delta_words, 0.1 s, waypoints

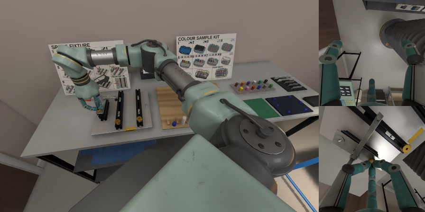R -296 436 377, -1 100 0, 26 0 -97, 6, tips 0 -11 147, 10 5 147, -9 6 147. L -437 229 -95, 0 100 0, 73 0 68, 142, tips 0 82 147, 71 -41 147, -71 -41 147. Base. Head -43 49. Camera 552, 0 75 66, 100 0 0

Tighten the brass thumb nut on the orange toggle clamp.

R down 9 cw 43 open 5t500497501i501502501m496498501 L away 1 B500500500 E502500
